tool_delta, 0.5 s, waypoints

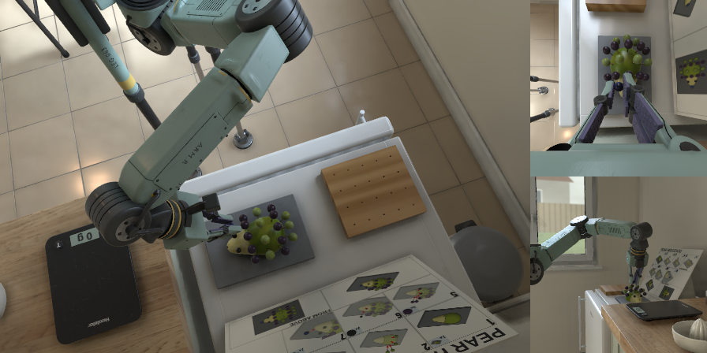R -121 721 149, 47 88 10, 29 -4 -96, 13. Base. Camera 1699, -6 94 32, 100 6 0

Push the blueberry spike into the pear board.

R420519503499522506497 B500500500
